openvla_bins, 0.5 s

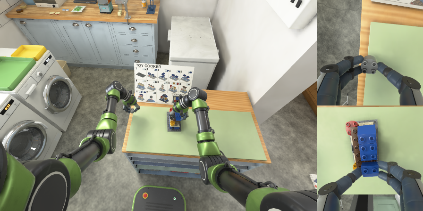R 125 74 912, 0 55 83, 100 -2 1, 28, tips 0 -22 145, 12 22 146, -12 22 147. L -185 34 1009, -1 56 83, 100 6 -3, 24, tips 0 21 145, 12 -21 146, -12 -19 146. Base. Camera 934, 0 -56 -83

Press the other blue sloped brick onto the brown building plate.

128 128 130 143 129 127 26 128 128 128 128 128 128 128 128 128 128 128 128 128 128 128 19 128 128 128 128 128 128 128 128 128 128 128 128
